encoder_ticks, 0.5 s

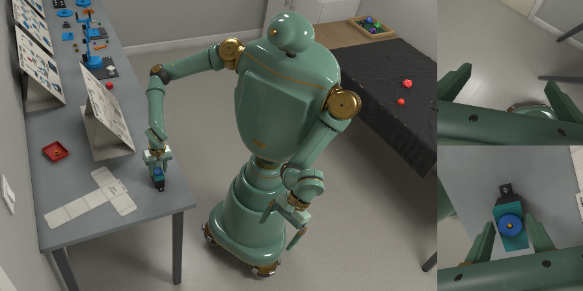R joints 58 53 -77 96 93 -90 11, 441 -300 90, 0 0 -100, 86 -50 0, 47. L joints 34 -11 19 116 65 -159 36, 504 272 263, 46 -12 -88, -25 -97 0, 110. Torso joints 383. Base. Camera 1190 431 1280, -61 -37 -70, -58 81 9
2708,2649,1169,3145,3103,1021,2175,47,2439,1921,2264,3373,2782,235,2456,110,383,0,0,2048

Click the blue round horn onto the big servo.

2781,2701,1171,3282,3199,915,2291,80,2439,1921,2264,3374,2782,235,2456,110,383,0,0,2048
